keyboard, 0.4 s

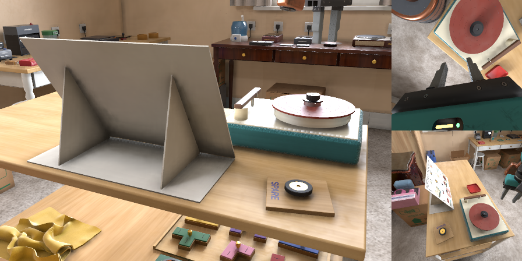R 315 103 891, 0 100 0, -85 0 -52, 46. Camera 341, -1 36 93, 100 2 0

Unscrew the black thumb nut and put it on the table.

> a15 f15 s28 e43
